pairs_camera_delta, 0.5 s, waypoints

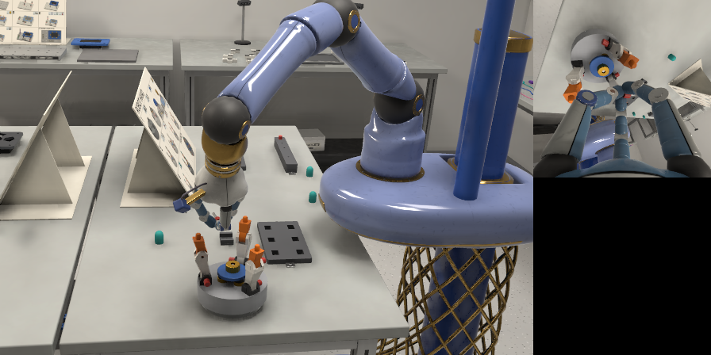R -87 81 1146, -10 67 73, -26 -73 63, 3, tips 0 -5 145, 11 2 146, -12 4 146. Base. Camera 1526, 4 -92 -39

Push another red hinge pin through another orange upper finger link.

position x=-15 y=+73 z=-45 rotation rx=-2.0 ry=+1.5 rz=+4.1 grip=-3 thumb thumb_x=+0 thumb_y=+4 thumb_z=-2 index index_x=-13 index_y=-2 index_z=-7 middle middle_x=+14 middle_y=-4 middle_z=-7 | base forward=+0 left=+0 turn_left=+0.0
